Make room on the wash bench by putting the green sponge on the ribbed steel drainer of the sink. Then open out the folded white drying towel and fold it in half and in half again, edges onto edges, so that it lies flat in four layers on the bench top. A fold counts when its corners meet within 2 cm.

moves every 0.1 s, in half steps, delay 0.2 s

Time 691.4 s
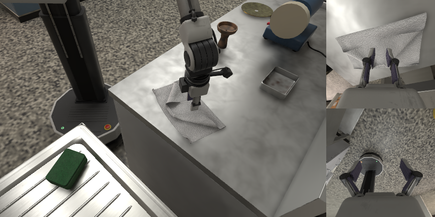C551 R318621320500600500400500496096e315520385 L528634362505599515528513405029e498532411

L505510504488480501500
hold
hold
hold
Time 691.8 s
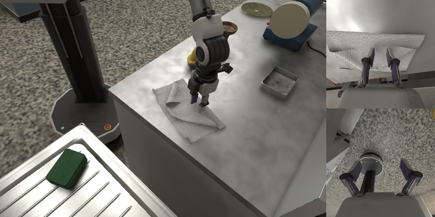C551 R318621320500600500400500496096e315521385 L532637363499600502550502413032e503533416

hold
L497508501498502499500
L497520501497504501500
L497520501
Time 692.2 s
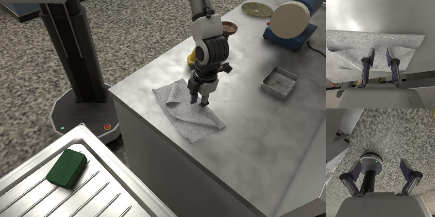C551 R318621320500600500400500496096e315521385 L532637363499600502550502414032e504533416

L497510501500502500493
L498502499
L499500497500500500488
L501500498500500500500
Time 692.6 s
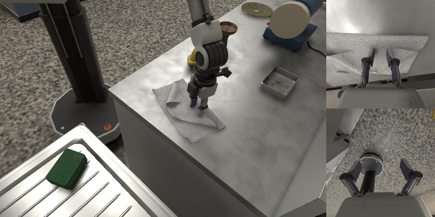C551 R318621320500600500400500496096e315520385 L532641362499600501548501413032e503535415

L502500496500500500493
L502500496
L500500496500500500494
L501500494500500500494
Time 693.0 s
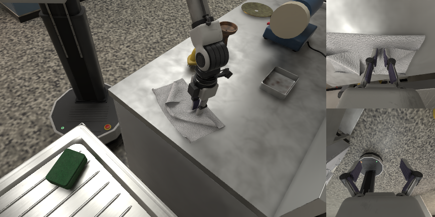C551 R318621320500600500400500496096e315521385 L533641361499600501548501413013e502537414

L504500493500500500495
L503500495
L500498500
hold
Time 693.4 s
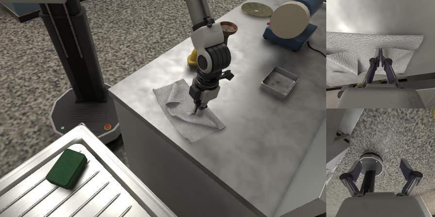C551 R318621320500600500400500496096e315521385 L534641359499600501549501413002e501539412

L498494504
L502480496
L504466491
L501472494
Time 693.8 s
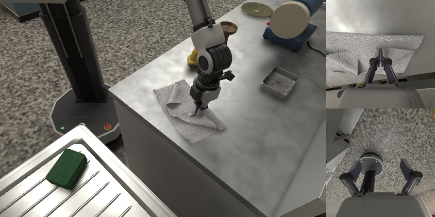C551 R318621320500600500400500496096e315521385 L534641358499600501548501413002e501538412

hold
L498496504
hold
hold
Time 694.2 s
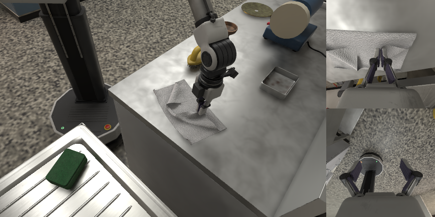C551 R318621320500600500400500496096e315520385 L535637357499600501548501413002e501537412

hold
L495486497507516495500
L492474489516532490500
L487468480522542486500
L486468478525548486500
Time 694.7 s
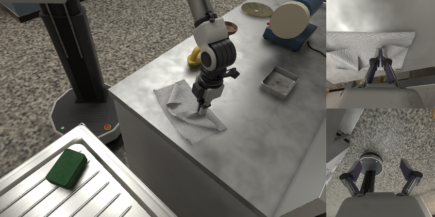C551 R318621320500600500400500496096e315520385 L535635356501600504542503409002e500537411

L486468475527550486500
L486470473527550486500
L485474472525550486500
L483478472525550486500
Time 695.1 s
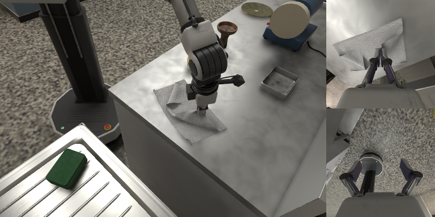C551 R318621320500600500400500496096e315520385 L532629350515597519510518402002e491539403

L484490470525550486500
L484506470525550486500
L483518472525550486500
L484524474525550486500
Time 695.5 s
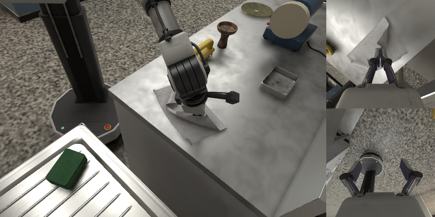C551 R318621320500600500400500496096e315520385 L530626343533590528477536410002e481545395

L486528478525550486500
L487528480525550486500
L486528482523550485500
L487530485522548486500
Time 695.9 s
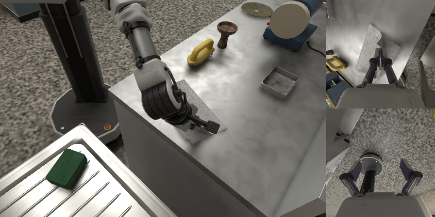C551 R318621320500600500400500496096e315520385 L527632337552580528452555432002e472557390

L489526490519542489500
L491518496515532492515
L493504501509518495500
L492494503
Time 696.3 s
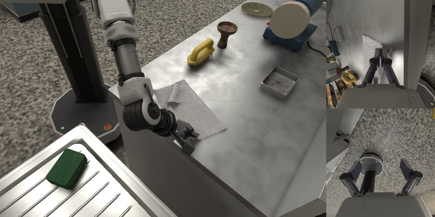C551 R318621320500600500400500496096e315520385 L525639333568570520439570462004e466562388

L491490500
L487492498
L473490491
L461480485
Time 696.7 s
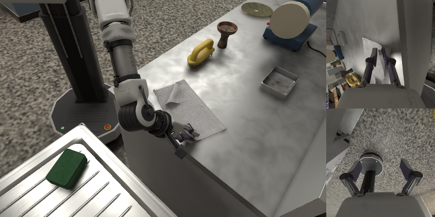C551 R318621320500600500400500496096e315520385 L524638332569570519439571465017e465562388

L461462485
L466450488
L481462497
hold
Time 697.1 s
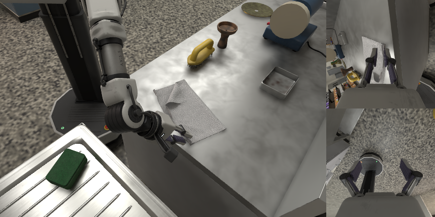C551 R318621320500600500400500496096e315520385 L517633328569570519439571465017e461561387

L499496506
hold
L499496506500502500500
L502492519504514506500
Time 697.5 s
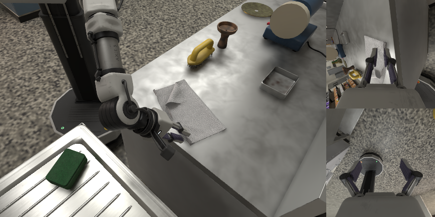C551 R318621320500600500400500496096e315520385 L516631327569570519439570465017e460557386

L503488535507528512503
L506486547511538519500
L505488554513544524503
L506492556514548527500
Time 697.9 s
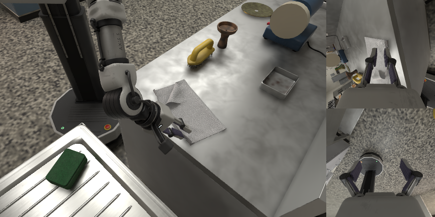C551 R318621320500600500400500496096e315520385 L516630331567573513431568476020e463546387

L506496556516550526500
L504502555516550526500
L505506554514546525504
L504506555514546525500
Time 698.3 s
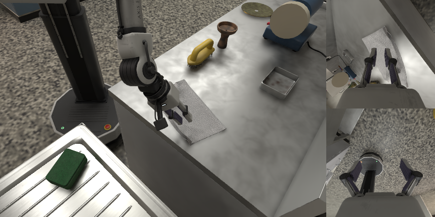C551 R318621320500600500400500496096e315520385 L518629343555584499417555511021e474527396

L504506555514548525500
L503506557514550525500
L503508557514548525504
L501508556515548523500
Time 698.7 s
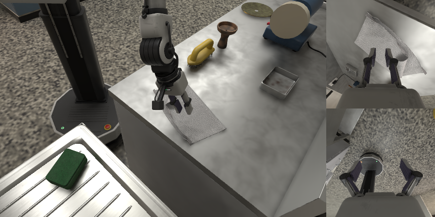C551 R318621320500600500400500496096e315520385 L519631353537593491419537546026e488520408

L503508557515548523500
L503508557514548525500
L502510555514548525503
L501516543513544520500
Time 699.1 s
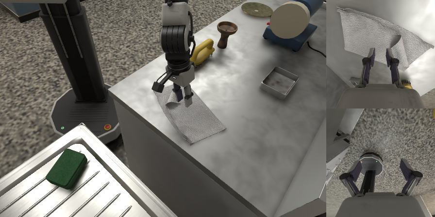C551 R318621320500600500400500496096e315521385 L520633366514599492439515578030e505521424

L500520531510536516500
L498514517506520510500
hold
hold
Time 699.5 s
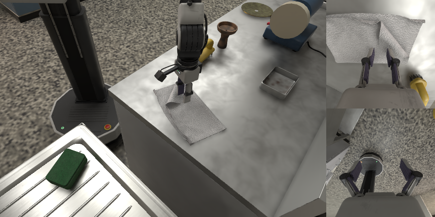C551 R318621320500600500400500496096e315521385 L521637373501600497459503591033e509524428

hold
hold
L500508504503502499500
L501520503503504499500
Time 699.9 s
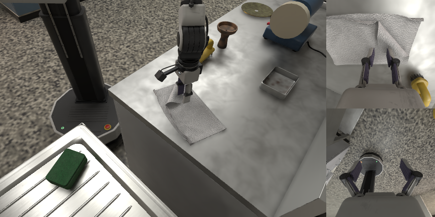C551 R318621320500600500400500496096e315521385 L521637373501600498460502591033e509525428

L501520503
L498512504500500500493
L496502507
L495498511498500499488
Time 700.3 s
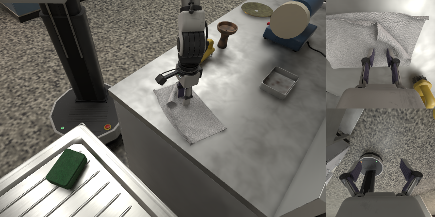C551 R318621320500600500400500496096e315521385 L521641373501600499461501592033e508527425

L495500511
L496498509500500500494
L496498509
L495500511500500500494
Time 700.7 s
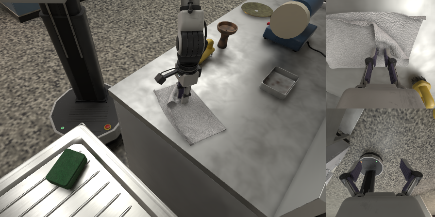C551 R318621320500600500400500496096e315521385 L521641374501600499461502592016e509527426

L493500514500500500494
L493498514500500500495
L494498513
hold
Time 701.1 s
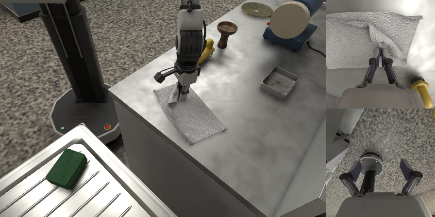C551 R318621320500600500400500496096e315521385 L520641376501600499461501592005e510527428

hold
L498494504
L495480511
L492468516
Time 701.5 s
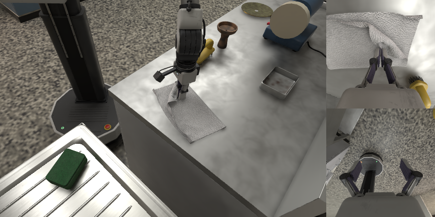C551 R318621320500600500400500496096e315521385 L520641377501600499461501592002e511527429

L493472514
hold
hold
hold
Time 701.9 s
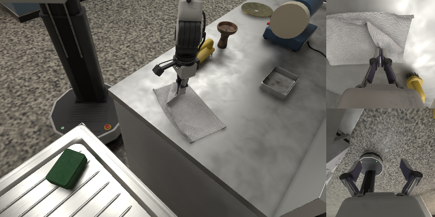C551 R318621320500600500400500496096e315521385 L519637379501600499461501592002e513525434

hold
hold
L493484505495484491500
L486474506493468483500
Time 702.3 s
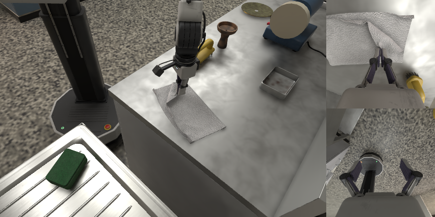C551 R318621320500600500400500496096e315521385 L519637378501600499461501592002e513525433

L478468509492458476500
L473468509493452474500
L471468510491448473500
L471470510491448473500
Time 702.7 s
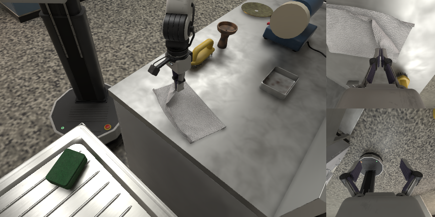C551 R318621320500600500400500496096e315521385 L515631379517598496438514577002e511519435

L468474511491448473500
L465480512491446473500
L463494511491446473500
L464508509490448475500
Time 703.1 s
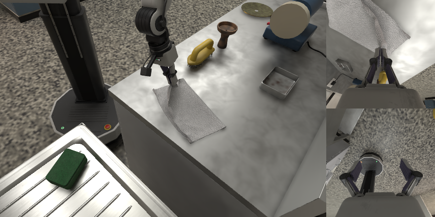C551 R318621320500600500400500496096e315521385 L510627381535594499420530552002e505513430

L469520509490450475500
L471524508489448472500
L474528507489448472500
L474530507490448475500
